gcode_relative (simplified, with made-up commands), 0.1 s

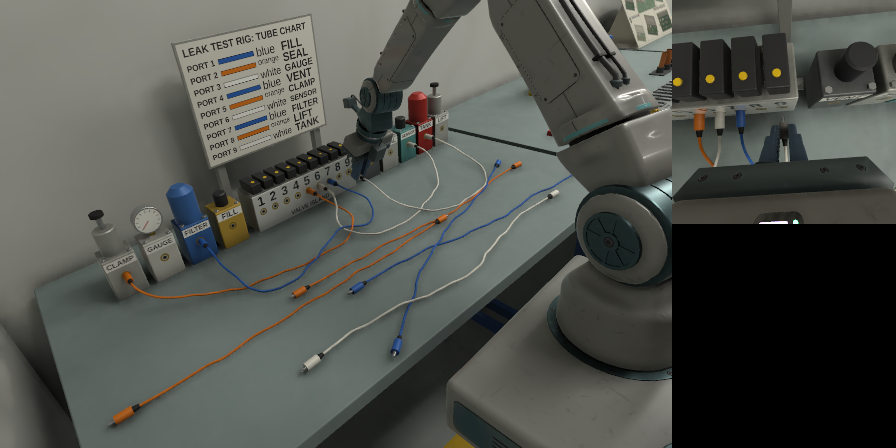R 675 -120 907, 44 -2 -90, -4 -100 0, 12. Base. Camera -41 506 1353, 68 -51 -52, -65 -75 -12

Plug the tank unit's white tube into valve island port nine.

G91 G1 X1.3 Y0.6 Z1.0 A0.4 B-0.2 C-0.1 S0.3
